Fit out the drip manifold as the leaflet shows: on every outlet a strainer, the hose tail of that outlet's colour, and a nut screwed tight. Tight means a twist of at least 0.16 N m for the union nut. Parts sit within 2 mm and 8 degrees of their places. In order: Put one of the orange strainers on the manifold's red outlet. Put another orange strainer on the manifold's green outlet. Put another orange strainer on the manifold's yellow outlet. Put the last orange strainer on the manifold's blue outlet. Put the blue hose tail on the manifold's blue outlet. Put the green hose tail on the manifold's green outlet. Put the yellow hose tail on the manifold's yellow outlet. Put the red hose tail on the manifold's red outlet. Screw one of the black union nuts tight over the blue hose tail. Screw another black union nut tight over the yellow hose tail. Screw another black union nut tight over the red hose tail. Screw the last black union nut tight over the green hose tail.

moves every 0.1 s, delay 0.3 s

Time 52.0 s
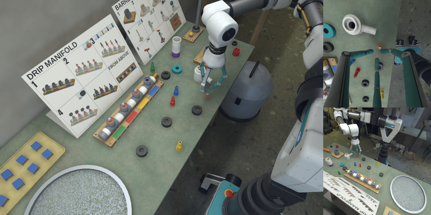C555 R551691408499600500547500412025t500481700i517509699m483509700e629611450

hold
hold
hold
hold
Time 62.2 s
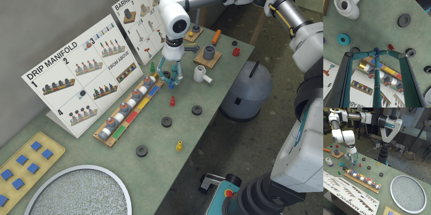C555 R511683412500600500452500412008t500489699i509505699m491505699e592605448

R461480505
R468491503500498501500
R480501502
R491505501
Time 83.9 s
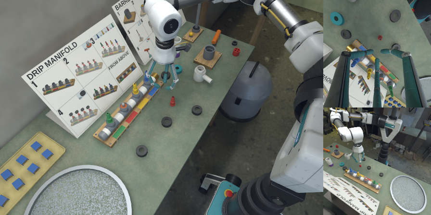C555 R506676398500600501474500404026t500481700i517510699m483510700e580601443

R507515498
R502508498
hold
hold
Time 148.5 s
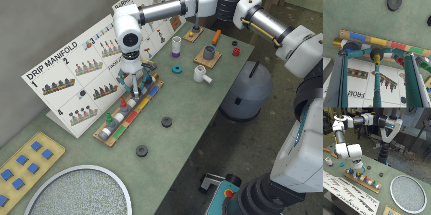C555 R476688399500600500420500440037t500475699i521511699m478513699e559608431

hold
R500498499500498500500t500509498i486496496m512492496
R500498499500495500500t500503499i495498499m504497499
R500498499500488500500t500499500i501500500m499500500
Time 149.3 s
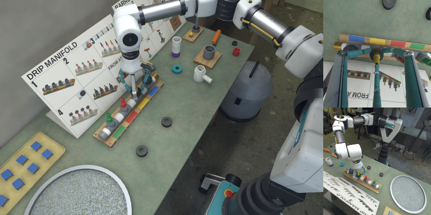C555 R476688399500600500417500443039t500473699i522512699m477513699e559608431

R501499499500430500500t500499500
R501499499500429500500i502501500m499501500
R501499499501428500500
R501499498501428500500
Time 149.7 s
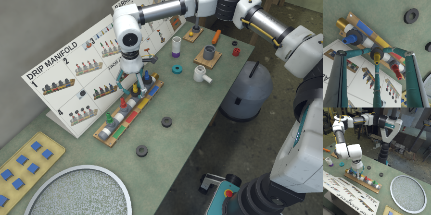C555 R475687399500600500469500405045t500471699i524514699m475515699e559608431

R500499498501428500500t500499500i501501500
R500499499500428500500t500499501e498502499
R500499499500428500500
R501499499500428500500
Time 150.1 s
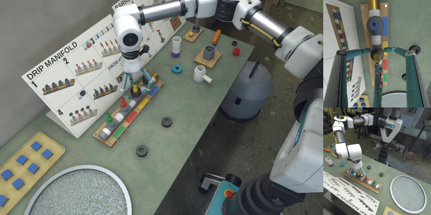C555 R476687399500600500550500413047t500471699i526514699m474515699e559609432

R501499499501428500500
R501499499501428500500
R500499498501428500500
R500499498500427500500
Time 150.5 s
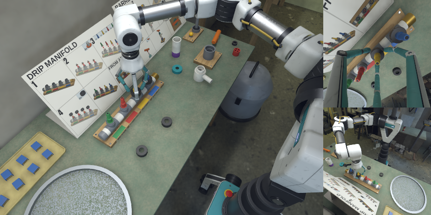C555 R476687399500600500598500478048t500470700i527515699m474515699e559610432

R500498498500427500500
R500498499500428500500
R501498499500428500500e500500500
R501499499501428500500
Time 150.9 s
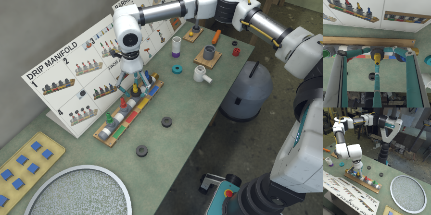C555 R476688399500600500587500549048t500470700i527515699m474515699e559611432

R501499499501428500500
R500499499500428500500
R500499499500432500500
R500499499500451500500
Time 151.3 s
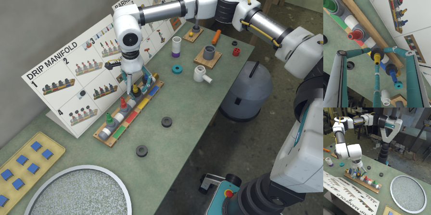C555 R476687399500600500511500599048t500470700i527515699m474515699e559611432

hold
hold
hold
hold
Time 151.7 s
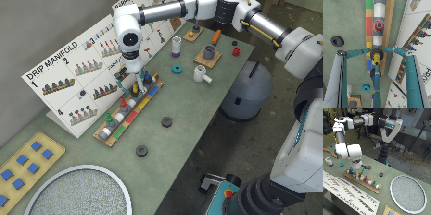C555 R476688399499600500448500585048t500470700i527515699m474515699e559612432

hold
R501499498500501500500t500506500i496498500m504497500
R501499499500503500500
R501499499500505500500t500506500i496498500m504498500
R500498499500509500500t500501500i496498500m499500500
R500499499500518500500i496498500m499500500
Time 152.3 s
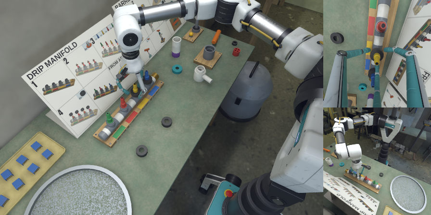C555 R476687399500600500441500581048t500470700i526515699m474515699e559612432

R500499499500530500500t500505499i497498499m504497499
R500499499500547500500t500510497i492496497m511494497
R500499499500562500500t500511497i490496497m512493497e498497499
R500499499500571500500t500512497i488495497m512492497
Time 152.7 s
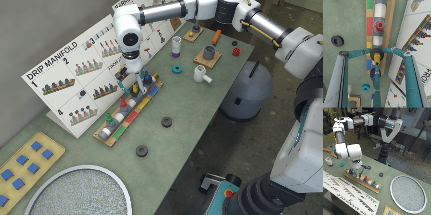C555 R476687399500600500447500585040t500474700i522513700m476514700e559612432

R500498499500575500500t500511497i487494496m512491496
R501498499500577500500m513491496
R501498499500578500500t500512497i485493496m514490496
R501498499500578500500t500513496i484492495m515489495
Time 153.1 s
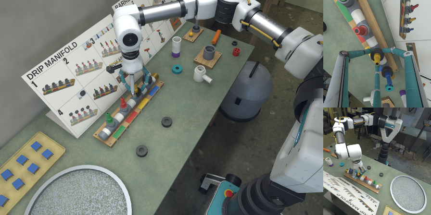C555 R476688399500600500500500600037t500476699i522512699m478514699e559611432

R501498498500577500500t500515496i482492495m516488495
R501498498500577500500i482492494m516488494
R501498498500577500500
R501498498500577500500e499496499
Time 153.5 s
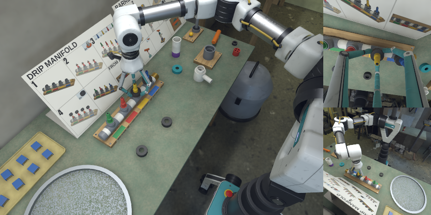C555 R476688399500600500577500563037t500476699i522512699m478513699e559611432

R501498498500575500500
R500498497500564500500
R500498497500551500500
R500498497500541500500
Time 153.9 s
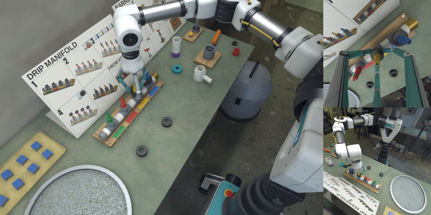C555 R476688399500600500595500469036t500476699i522512699m478513699e559610432

R500498498500537500500
R500498498500536500500
R500498498500536500500
R500498497500535500500
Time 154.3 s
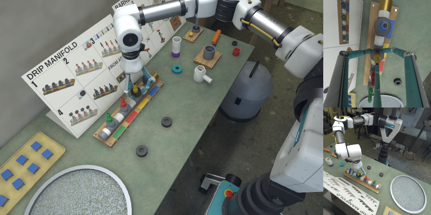C555 R476688399500600500556500417036t500476699i522512699m478513699e559609432

R500498497500535500500
R500498497500535500500t500514496m515487495
R500498498500535500500
R500498498500535500500i480494495m513486495
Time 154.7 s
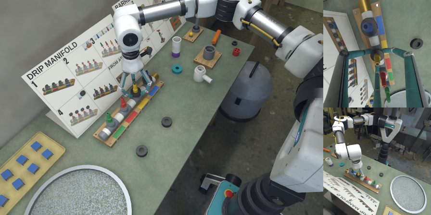C555 R476688399500600500518500402036t500476699i522511699m478513699e559609432

R500498498500534500500i480496494
R500498498500528500500i479497494m511485495
R500498498500521500500
R500498498500516500500i478498494m510483495
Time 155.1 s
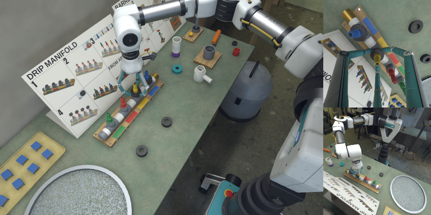C555 R476688399500600500478500403036t500476699i523509699m480514699e559609431

R501499498500495500500i477500494m509481495
Rt501515496i477502495m509479495
hold
hold
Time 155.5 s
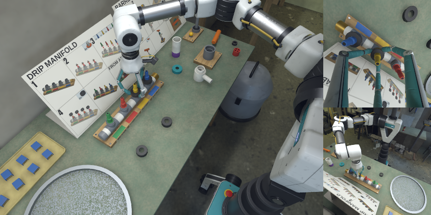C555 R476688399500600500452500412037t500475699i524508699m481516699e559609431

Rt501515496i480501495m513479494
R498499499500502500500
R498499499500505501500
R498499499501507501500
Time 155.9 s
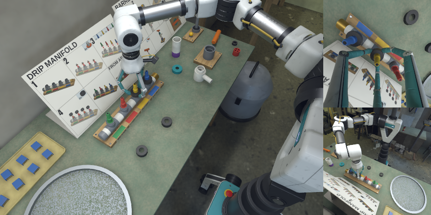C555 R476688399500600500460500408036t500476699i521509699m478514700e559609432

R499499499501509501500t501515496i479502495
R499499500500509500500
R499499500500510500500
R498499500500509500500
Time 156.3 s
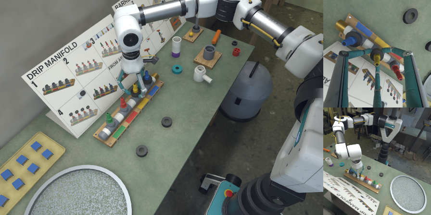C555 R476688399500600500457500410036t500475699i521509699m478514700e559609432

R500499499500498500500
hold
hold
R500499499
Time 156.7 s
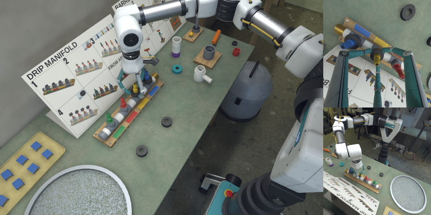C555 R476688399500600500449500414036t500476699i522509699m479516700e559609432

hold
Rt501510497i488499497m510488496
R500499499501499500500t500502499i497500499m502497499
R500499499501498500500t500499500i501501500m499500500
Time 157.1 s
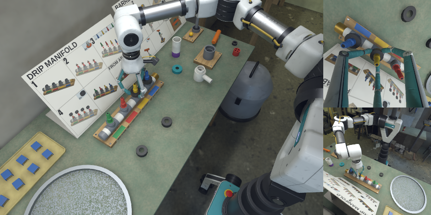C555 R476688399500600500452500412036t500476699i521509699m478515700e559609432

R500499499501497500500t500499500i501501500m498500500
R500497499500493500500t500498500i501502500m498500500
R500492499500482500500t500498500i501502500m498501500
R502485497500468500500t500493500i506505500m494502500
R510479491501453500500i506505500
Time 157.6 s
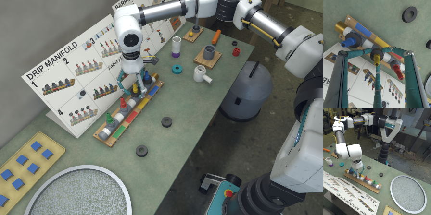C555 R476688399500600500454500411040t500474699i523510699m477517700e559609432

R520477482501443500500m496500500
R532480472501437500500i502502500
R541485464500434499500i500502500
R546490460500433499500
